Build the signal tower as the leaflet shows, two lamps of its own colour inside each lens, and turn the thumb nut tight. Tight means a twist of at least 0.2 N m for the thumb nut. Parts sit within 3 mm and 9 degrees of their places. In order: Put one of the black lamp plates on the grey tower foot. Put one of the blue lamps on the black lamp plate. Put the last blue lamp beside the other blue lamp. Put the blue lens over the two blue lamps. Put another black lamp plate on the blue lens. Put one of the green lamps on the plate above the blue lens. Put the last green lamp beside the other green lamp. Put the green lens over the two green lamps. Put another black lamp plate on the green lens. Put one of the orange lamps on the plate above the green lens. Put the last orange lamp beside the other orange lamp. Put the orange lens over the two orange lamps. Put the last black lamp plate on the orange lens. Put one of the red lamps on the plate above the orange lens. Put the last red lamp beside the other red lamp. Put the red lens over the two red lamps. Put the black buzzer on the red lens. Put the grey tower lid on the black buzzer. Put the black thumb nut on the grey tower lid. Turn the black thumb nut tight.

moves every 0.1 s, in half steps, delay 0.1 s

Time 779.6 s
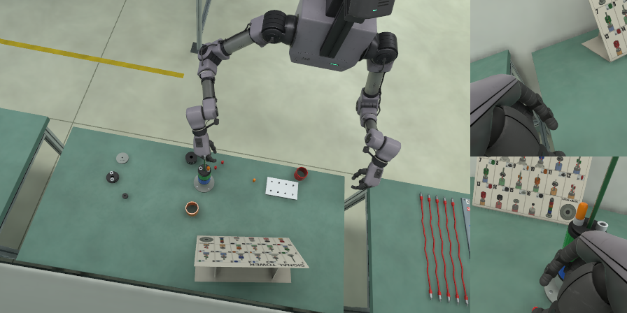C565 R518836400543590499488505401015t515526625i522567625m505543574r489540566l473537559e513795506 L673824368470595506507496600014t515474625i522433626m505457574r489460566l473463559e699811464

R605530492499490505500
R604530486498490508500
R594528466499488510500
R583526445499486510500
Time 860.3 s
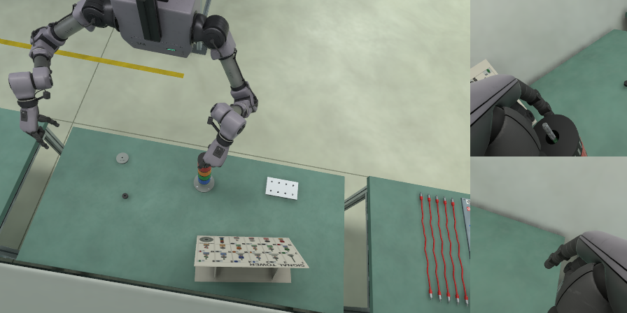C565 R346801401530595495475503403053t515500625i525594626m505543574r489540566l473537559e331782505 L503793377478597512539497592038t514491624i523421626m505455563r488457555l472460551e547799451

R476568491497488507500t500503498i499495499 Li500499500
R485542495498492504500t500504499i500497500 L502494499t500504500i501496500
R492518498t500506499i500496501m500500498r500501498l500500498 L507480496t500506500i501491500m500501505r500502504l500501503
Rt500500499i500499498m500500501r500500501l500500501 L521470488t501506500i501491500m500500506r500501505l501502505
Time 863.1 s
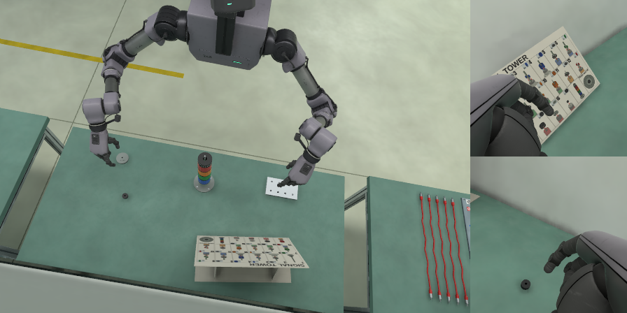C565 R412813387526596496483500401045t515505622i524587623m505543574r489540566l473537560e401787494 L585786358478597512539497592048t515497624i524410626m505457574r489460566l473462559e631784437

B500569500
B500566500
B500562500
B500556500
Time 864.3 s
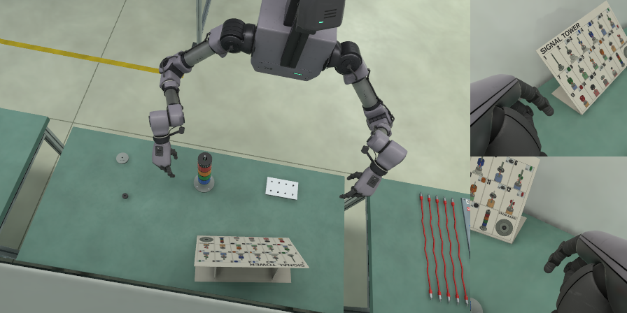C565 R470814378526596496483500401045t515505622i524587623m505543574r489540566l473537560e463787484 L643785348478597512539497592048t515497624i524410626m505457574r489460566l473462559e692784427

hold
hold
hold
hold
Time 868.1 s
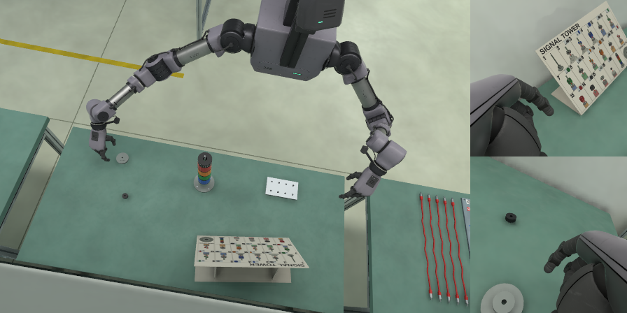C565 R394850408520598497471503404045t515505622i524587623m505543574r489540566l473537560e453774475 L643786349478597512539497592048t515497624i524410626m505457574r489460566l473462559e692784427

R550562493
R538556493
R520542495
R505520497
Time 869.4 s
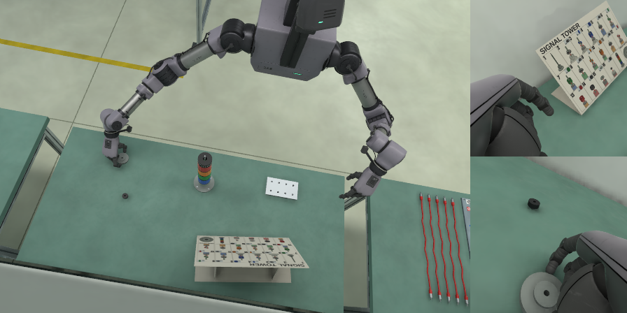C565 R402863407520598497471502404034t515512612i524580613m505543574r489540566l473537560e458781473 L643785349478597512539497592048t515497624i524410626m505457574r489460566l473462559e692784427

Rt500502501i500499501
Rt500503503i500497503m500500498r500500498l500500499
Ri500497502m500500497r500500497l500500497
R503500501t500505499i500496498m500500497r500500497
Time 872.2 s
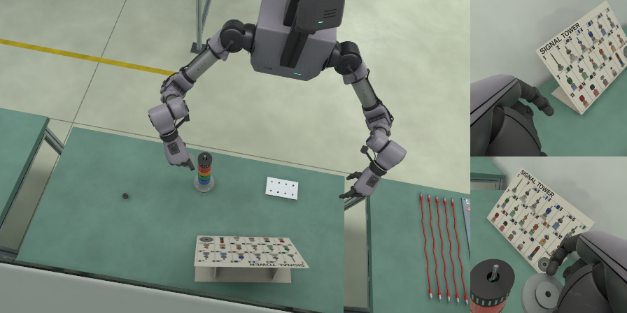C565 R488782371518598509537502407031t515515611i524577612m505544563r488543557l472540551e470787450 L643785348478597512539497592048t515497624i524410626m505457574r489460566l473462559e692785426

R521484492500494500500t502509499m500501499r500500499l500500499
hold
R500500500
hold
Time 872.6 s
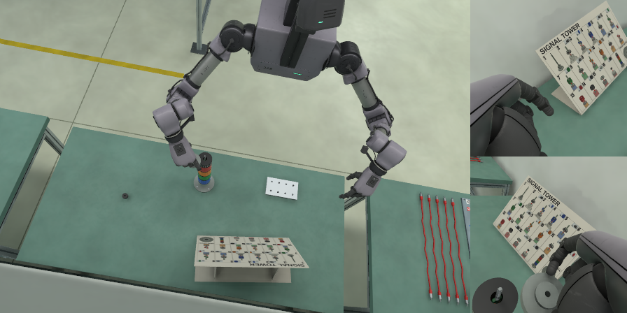C565 R491779370517598510540502408031t516515611i524577612m505545562r488543556l472540550e473788445 L643785349478597512539497592048t515497624i524410626m505457574r489460566l473462559e692784427

R503500501
R512500509
R525500518499500503500
R543498528497500507500
R551498534498500508500
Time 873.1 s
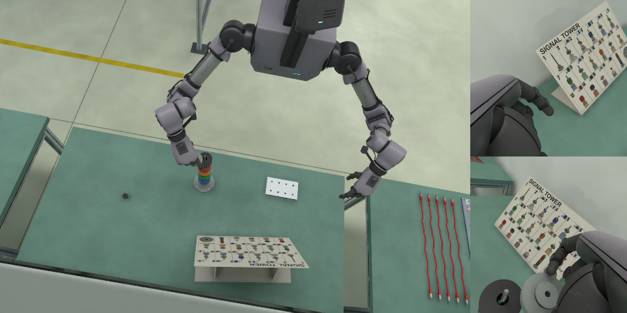C565 R494779373516598509539502408031t516515611i524577612m505545562r488543556l472540550e476791446 L643786349478597512539497592048t515497624i524410626m505457574r489460566l473462559e692784427

R540508527499500505500
R523516514
R509510506
R501504502
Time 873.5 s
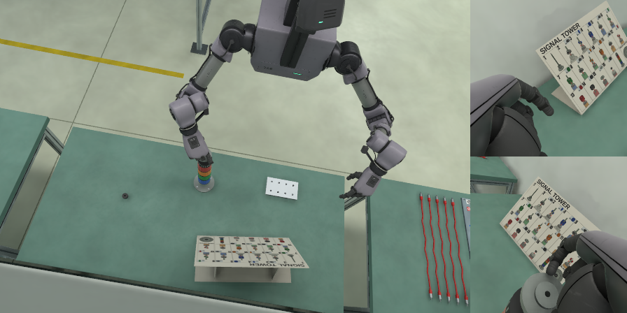C565 R502781378513599508539502408031t516515611i524577612m505545562r488543556l472540550e483796447 L643786349478597512539497592048t515497624i524410626m505457574r489460566l473462559e692784427

hold
hold
R500504500
R502510499
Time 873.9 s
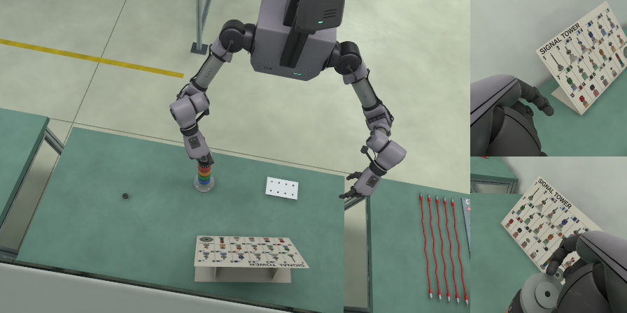C565 R502782378513599508539502408031t516515611i524577612m505545562r488543556l472540550e483796447 L643785348478597512539497592048t515497624i524410626m505457574r489460566l473462559e692784427

R502514499
R502512499
R500508500
hold
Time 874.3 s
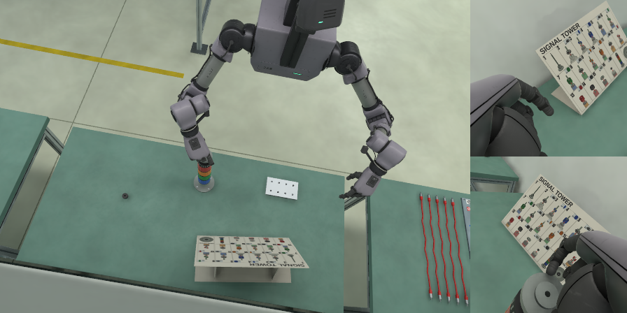C565 R502784378513599508539502408031t516515611i524577612m505545562r488543556l472540550e484797448 L643785349478597512539497592048t515497624i524410626m505457574r489460566l473462559e692784427

hold
hold
R500510500
R500522500
R500526500
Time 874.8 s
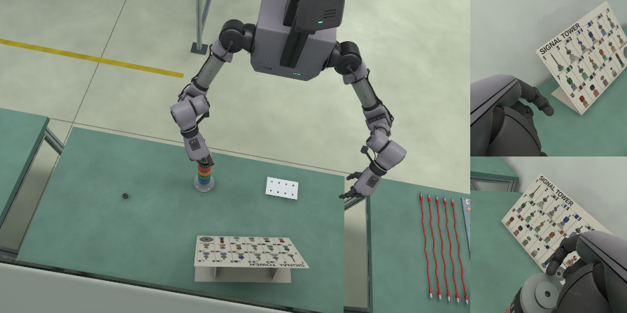C565 R502786378513599508539502408031t516515611i524577612m505545562r488543556l472540550e485798449 L643785348478597512539497592048t515497624i524410626m505457574r489460566l473462559e692784427

R500522500
R500512500499500503500
hold
hold
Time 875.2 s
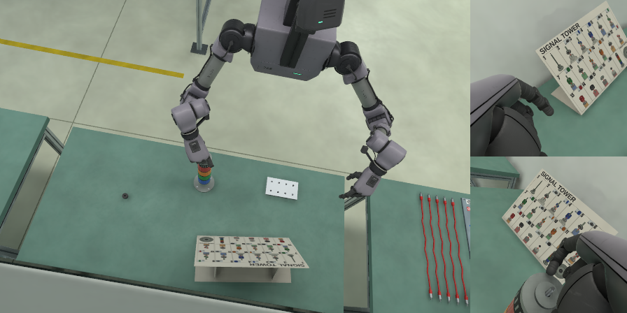C565 R502789378512599508539503408031t516515611i524577612m505545562r488543556l472540550e487800451 L643785349478597512539497592048t515497624i524410626m505457574r489460566l473462559e692784427

hold
Rt500507498i500494498
R500498500t500502500i500498500
R500496500t500500501i500500501
R499496498t500499502i500501502
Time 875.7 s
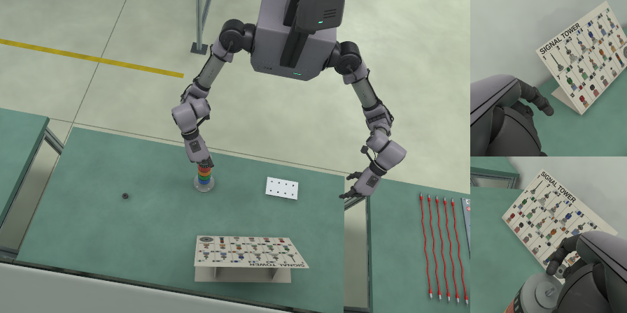C565 R502789378512599508539503408031t515515612i524577612m505545562r488543556l472540550e487800450 L643785349478597512539497592048t515497624i524410626m505457574r489460566l473462559e692784427

R499494498t500498502
R497492499t500495505i500504505m500499504r500499503l500499503
R495480499t500492509i500505508m500499506r500498506l500499504
R487468494t500490510i501507510m500500506r500497507l500499505
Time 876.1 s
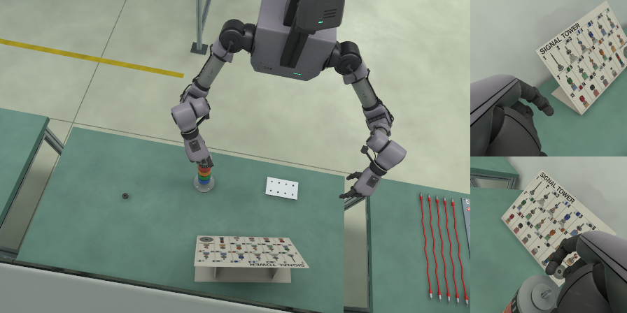C565 R502787378512599508539503408036t515511616i524581617m505544565r488542558l472540552e486799450 L643785349478597512539497592048t515497624i524410626m505457574r489460566l473462559e692784427

R468464482t500492506i501509507m500500506r500499505l500499505
R452468471m500500505r500500504l500499504
R450476472m500499504l500499503
R460484477m500499503r500500502
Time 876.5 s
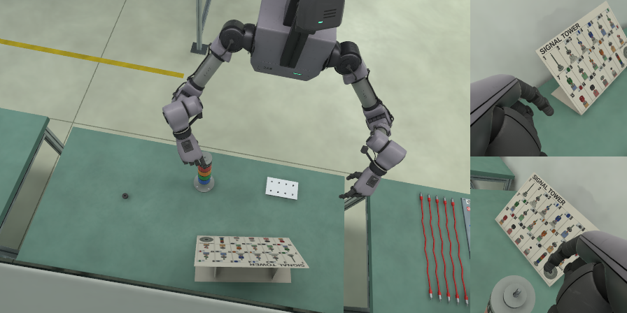C565 R493780372512599508540503408050t515502624i525591626m505544573r489540565l473538558e477791445 L643785348478597512539497592048t515497624i524410626m505457574r489460566l473462559e692784427

R478492487t500499500
hold
hold
hold
hold
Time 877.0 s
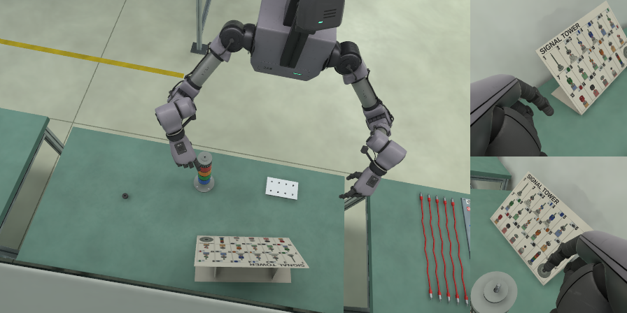C565 R490779371512599508539503408051t515501624i525591626m505543574r489540566l473538559e475789445 L643785349478597512539497592048t515497624i524410626m505457574r489460566l473462559e692784427

hold
Ri500501500
Rt500497500i500504500m500501511
Rt500492500i501509500m500515535
Rt500489499i501511499m500537546
Rt500490499m500557536
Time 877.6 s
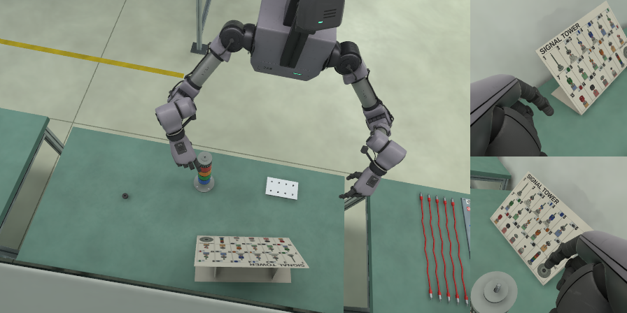C565 R490779371512599508539503408063t515496624i525599626m505549600r489540566l473538559e475789445 L643785349478597512539497592048t515497624i524410626m505457574r489460566l473462559e692784427

Ri501505499m500546516
Rm500528502
hold
hold
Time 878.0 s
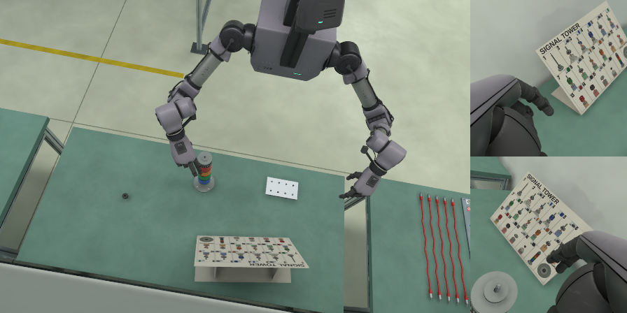C565 R490779371512599508539503408096t515488623i526606624m505605626r489540566l473538559e475789445 L643785349478597512539497592048t515497624i524410626m505457574r489460566l473462559e692784427

hold
R487510498500504500500t500508501i500497501m500497500
R470524497500510500500t500511501i499493501m500493500
R447542497501516502500t500513501i499491501m500490500
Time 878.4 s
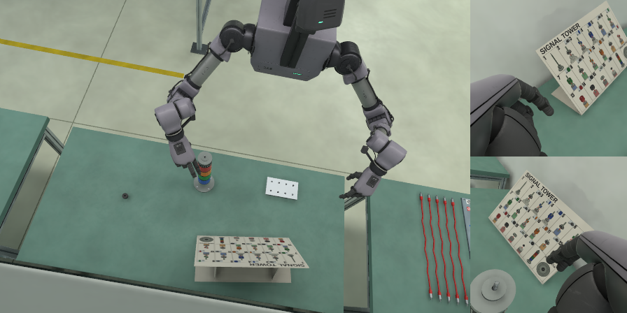C565 R488780370512599508537503407096t515493624i526604625m505605625r489540566l473538559e474789445 L643785348478597512539497592048t515497624i524410626m505457574r489460566l473462559e692784427

R430554496499520503500t500511500i499490500m500489500
R421562494498524504500t500511500i499491500m500489500
R417564494499526505500t500511500i499490500m500489500
R420564495499526505500t500511500i499490500m500489500
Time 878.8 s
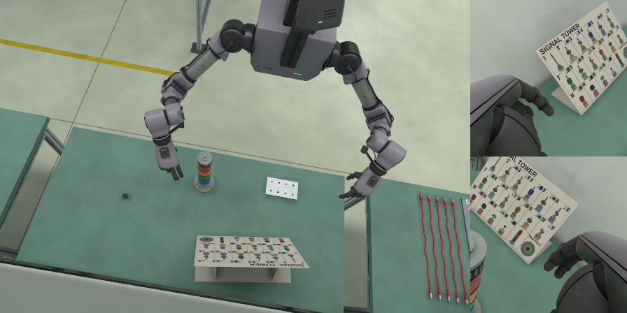C565 R473792369511599506523503403068t515507624i524590626m505591625r489540566l473538559e468788456 L643786349478597512539497592048t515497624i524410626m505457574r489460566l473462559e692784427

R416566493499526505500t500506500i499489500m500489500
R417566494499526505500t500504500i499489500m500490500
R417566494499526505500t500503500i500495500m500495500
R419564493499526505500i500496500m500495500
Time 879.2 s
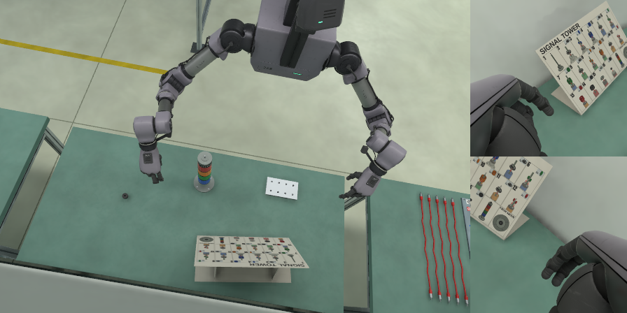C565 R453808368508600504501503400045t515516624i523576626m505576625r489540566l473538559e465788464 L643786349478597512539497592048t515497624i524410626m505457574r489460566l473462559e692784427

R419564493499526505500t500503500i500497500
R418566491499526505500t500499500i500498500m500499500
R419566493499526505500t500505499i500496499m500497499r500500499
R419564493499526505500t500501500i500499500m500499500r500499500
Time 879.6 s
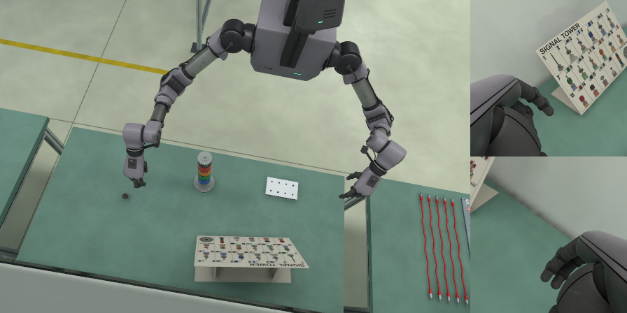C565 R435821366506600502483503402040t515518624i523573625m505574625r489540566l473538559e466789463 L643786349478597512539497592048t515497624i524410626m505457574r489460566l473462559e692784427

R418564491499526505500t500502500i500499500m500499500
R419564490499526505500i500501500m500501500r500500501
R419564490499526505500
R418564491500526507500
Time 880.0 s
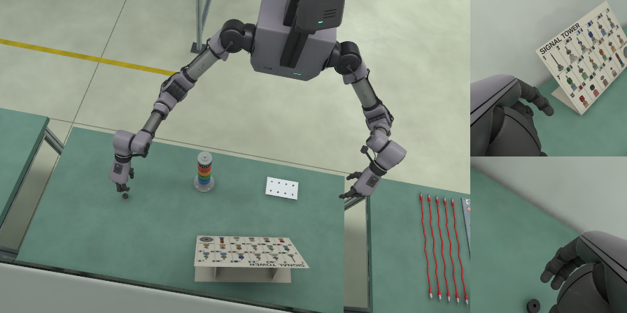C565 R417835365504600501464502407038t515520624i523573625m505573625r489540566l473538559e469788454 L643786349478597512539497592048t515497624i524410626m505457574r489460566l473462559e692784427

R425560492500524507500
R444546492499518505500
R464530494500512504500
R482516497499506503500
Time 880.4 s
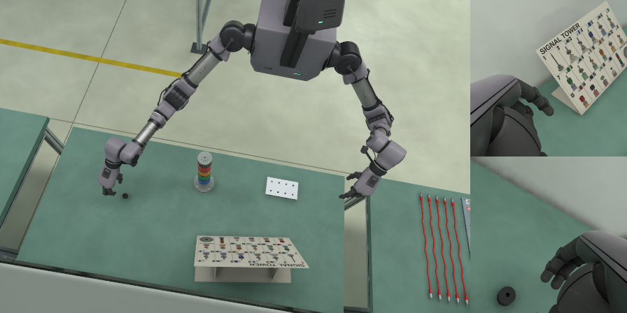C565 R404845364501600500452501412038t515520624i523573625m505573625r489540567l473538559e471783442 L643785349478597512539497592048t515497624i524410626m505457574r489460566l473462559e692784427

hold
hold
hold
hold
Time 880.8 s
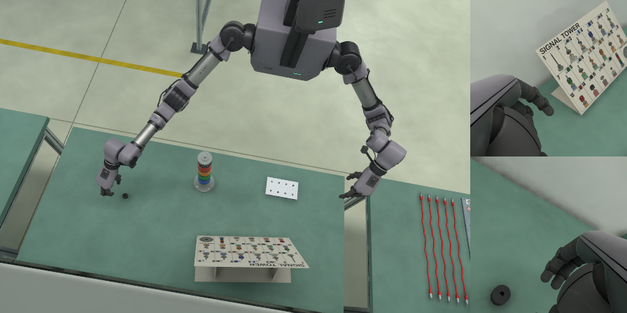C565 R403846363500600500451500413038t515520624i523573625m505573625r489540567l473538559e471783441 L643785349478597512539497592048t515497624i524410626m505457574r489460566l473462559e692784427

hold
R510512494
R524528485
R538546477
R544558476
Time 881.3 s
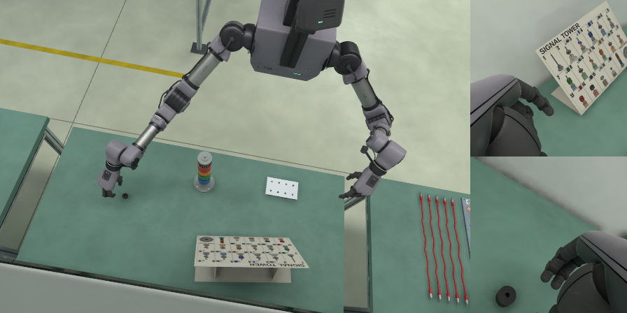C565 R407850362500600500451500413038t515520624i523573625m505573625r489540567l473538559e474784438 L643786349478597512539497592048t515497624i524410626m505457574r489460566l473462559e692784427

R534552482
R517540490
R504518495
hold
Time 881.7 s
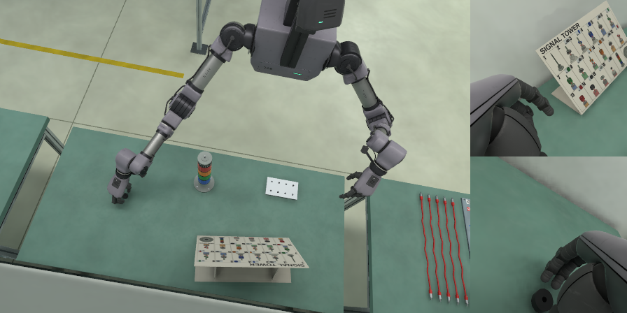C565 R413860358500600500451500413038t515520624i523573625m505573625r489540567l473538559e478782432 L643785349478597512539497592048t515497624i524410626m505457574r489460566l473462559e692784427

hold
R501502502
hold
hold
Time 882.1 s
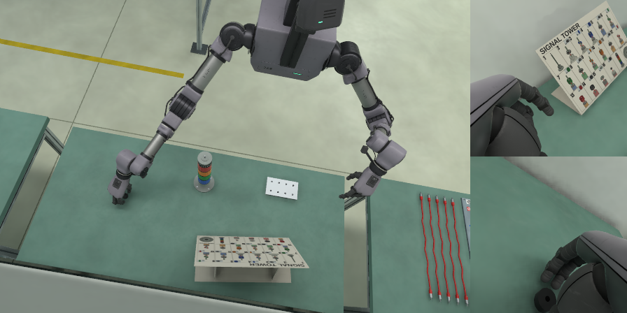C565 R413860358500600500451500413038t515520624i523573625m505573625r489540567l473538559e478782432 L643785348478597512539497592048t515497624i524410626m505457574r489460566l473462559e692784427

R499500503
hold
hold
hold
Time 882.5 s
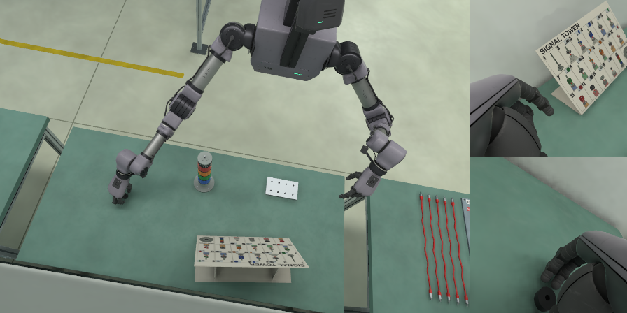C565 R413860359500600500451500413038t515520624i523573625m505573625r489540567l473538559e478783432 L643785348478597512539497592048t515497624i524410626m505457574r489460566l473462559e692784427

Rt500501500i500499500m500499500
Rt500505500i500496500m500496500
Ri500496500
Rt500504500i500496500m500496500
Rt500504500i500496500m500496500
Ri500496500m500496500
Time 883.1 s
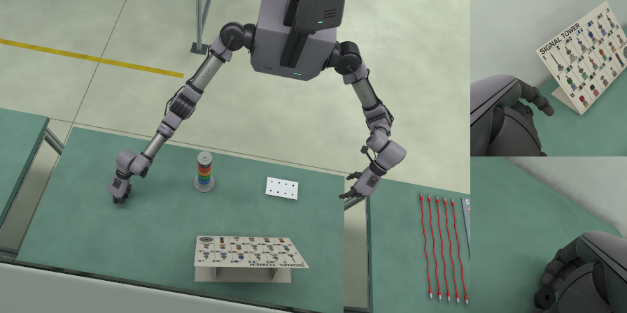C565 R413860359500600500451500413028t515525624i522568625m505569625r489540567l473538559e478783432 L643785349478597512539497592048t515497624i524410626m505457574r489460566l473462559e692784427

Rt500503500i500496500m500496500
Rt500504500i500496500m500496500
Rt500504500i500495500m500496500
Rt500499500i500499500m500498500
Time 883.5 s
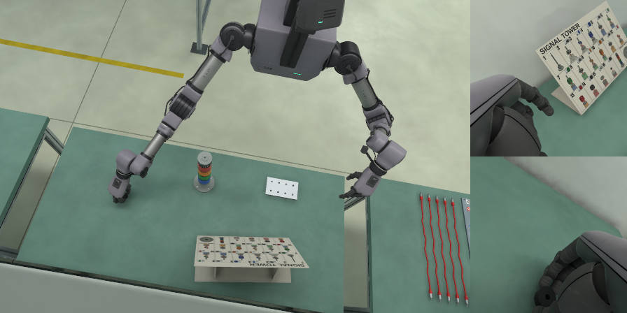C565 R413860359500600500451500413021t515528625i522564626m505564625r489540567l473538559e478783432 L643785348478597512539497592048t515497624i524410626m505457574r489460566l473462559e692784427

Rt500504499i500499499r500500499
Rt501509498i500497499m500498499r500500497l500500498
R501498502t501513497i500495499m500496498
R500480500t501511497r500500497l500500497
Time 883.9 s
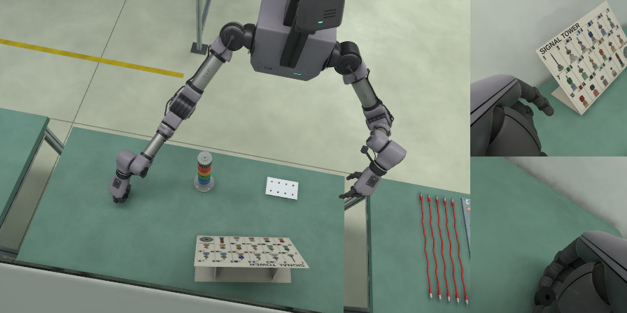C565 R413860359500600500451500413019t515530624i522564625m505564625r489540564l473538557e478783433 L643785348478597512539497592048t515497624i524410626m505457574r489460566l473462559e692784427

R502460499t501511497i499493498m500494498r500500497
R521446499500488500500r500500497l500500498
R544444499500476500500r500500497l500500498
R563458499500468500500r500500497l500500498
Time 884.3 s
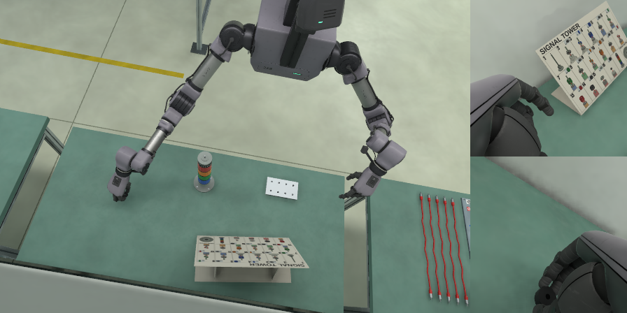C565 R416851358500600500456500410018t515530624i522563625m505564625r489540561l473538555e477788440 L643785348478597512539497592048t515497624i524410626m505457574r489460566l473462559e692784427

R569474498500462500500
R573480498501460497500r500501497l500501498
R571482497501460497500
R571484497499460498500
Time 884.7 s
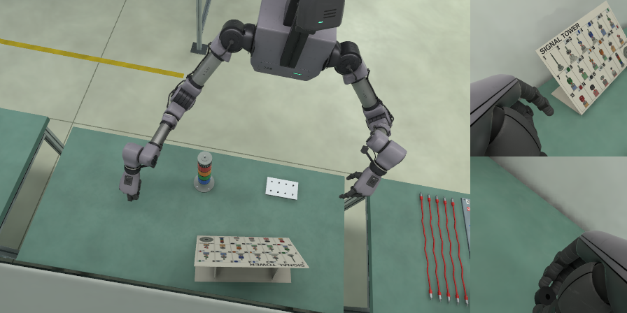C565 R432845358499600500485500401018t515530624i522563625m505563625r488541557l473539552e477794451 L643785349478597512539497592048t515497624i524410626m505457574r489460566l473462559e692784427

R571484497499460498500r500501499l500501499
R572484496501460497500
R572482496501458497500
R571482497499460498500
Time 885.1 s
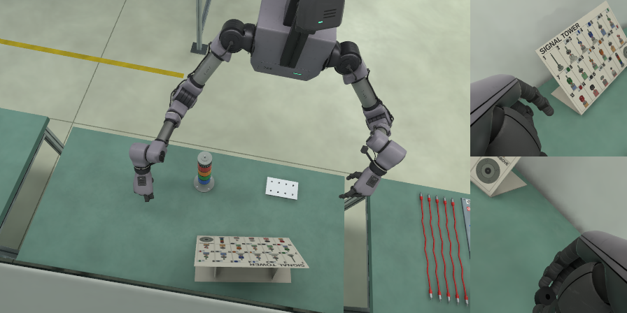C565 R446842358499600500511500401018t515530624i522563625m505563625r488542556l472540552e479796453 L643785349478597512539497592048t515497624i524410626m505457574r489460566l473462559e692784427

R573482498500460500500
R572484496502460499500
R569484493501462497500
R555486495499470498500
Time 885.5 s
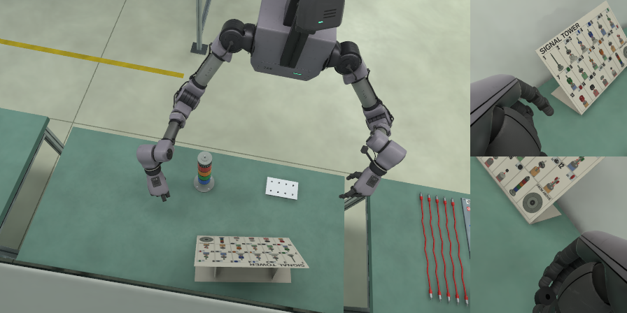C565 R461838357499600500539501408018t515530624i522563625m505563625r488542556l472540552e482797452 L643786349478597512539497592048t515497624i524410626m505457574r489460566l473462559e692784427

R537492499499480498500
R519496500
R506498499502496499500
hold
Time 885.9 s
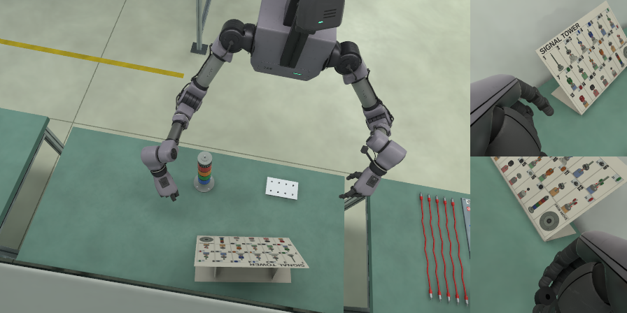C565 R468836357500600500551500414018t515530624i522563625m505563625r488542556l472540552e484798450 L643785349478597512539497592048t515497624i524410626m505457574r489460566l473462559e692784427

hold
hold
R500494500 L500496500
R499486498e498486501 L500486500e500486500
R499476498e501474502 L500476500e500474500
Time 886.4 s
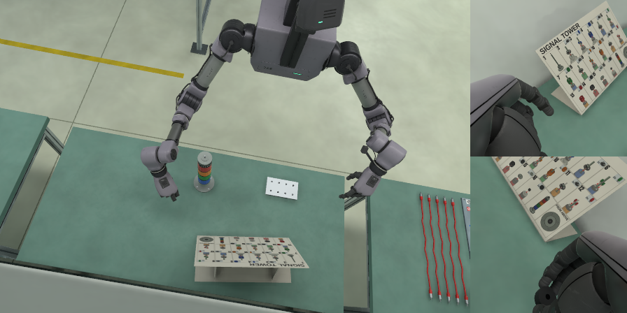C565 R468836357500600500551500414018t515530624i522563625m505563625r488542556l472540552e484797450 L643785349478597512539497592048t515497624i524410626m505457574r489460566l473462559e692783426

R500466500e501464502 L500466500e499464503
R500460500e499460503 L500460500e500460500
R500452500e498458501 L500452500e501456497
R500450500e497458502 L500450500e501456495
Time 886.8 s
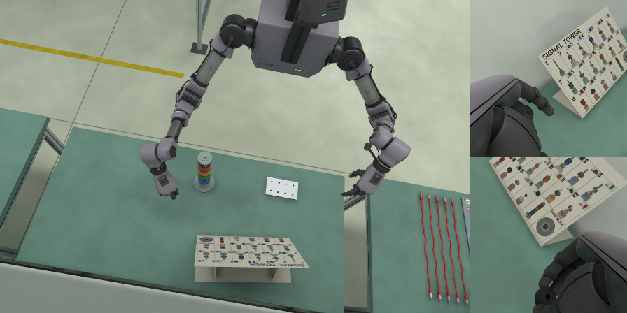C565 R468828357500600500551500414018t515530624i522563625m505563625r488542556l472540552e484789450 L643777349478597512539497592048t515497624i524410626m505457574r489460566l473462559e692775426

R500454500e498458501 L500454500e501458497
R500460500e500460500 L500460500e500460500
R500460500e500460500 L500458500e500460500
R500462500e501460502 L500460500e500460500
